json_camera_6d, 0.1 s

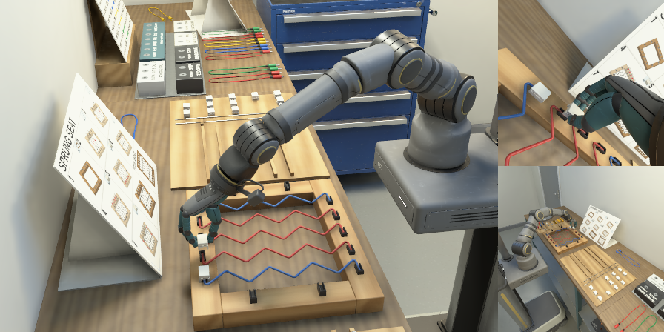R -88 135 1084, 2 86 51, -99 8 -9, 14, tips 12 25 104, 19 51 106, 6 51 106. Base. Camera 743, -2 -86 -51
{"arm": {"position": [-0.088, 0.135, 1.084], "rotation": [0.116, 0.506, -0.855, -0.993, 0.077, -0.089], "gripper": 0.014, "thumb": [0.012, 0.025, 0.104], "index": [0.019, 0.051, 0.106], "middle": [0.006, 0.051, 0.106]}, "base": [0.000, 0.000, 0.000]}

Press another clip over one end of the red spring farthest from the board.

{"arm": {"position": [-0.089, 0.141, 1.083], "rotation": [0.117, 0.503, -0.856, -0.993, 0.074, -0.092], "gripper": 0.000, "thumb": [0.013, 0.043, 0.098], "index": [0.018, 0.041, 0.102], "middle": [0.005, 0.041, 0.101]}, "base": [0.000, 0.000, 0.000]}
